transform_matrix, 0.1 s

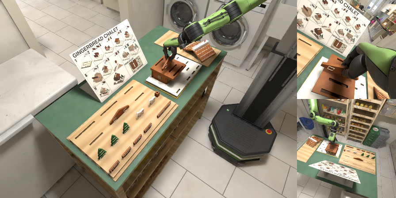R 461 -550 174, 2 -3 -100, -4 -100 3, 3, tips 16 34 124, 25 51 126, 7 54 125, -10 43 56. Base. Camera 1162 -126 836, -48 -39 -78, -62 78 -1
matrix: 0.999 -0.042 0.021 0.461 -0.041 -0.999 -0.030 -0.550 0.023 0.029 -0.999 0.174; gripper: 0.003; thumb: 0.016 0.034 0.124; index: 0.025 0.051 0.126; middle: 0.007 0.054 0.125; ring: -0.010 0.043 0.056
base: 0.000 0.000 0.000

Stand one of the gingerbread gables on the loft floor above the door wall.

matrix: 0.997 -0.068 0.021 0.450 -0.067 -0.997 -0.030 -0.538 0.023 0.029 -0.999 0.170; gripper: 0.000; thumb: 0.019 0.046 0.121; index: 0.022 0.043 0.123; middle: 0.006 0.050 0.123; ring: -0.010 0.042 0.057
